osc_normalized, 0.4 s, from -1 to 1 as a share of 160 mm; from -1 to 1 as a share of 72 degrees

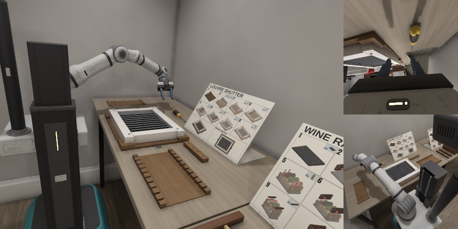R 81 -657 114, -76 10 -64, -16 -99 5, 54. Base. Camera -1104 -59 445, 83 -45 -32, -45 -89 9

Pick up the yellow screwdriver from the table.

[-0.101, -0.241, -0.320, 0.045, 0.107, 0.046, 0.03, 0.000, 0.000, 0.000]
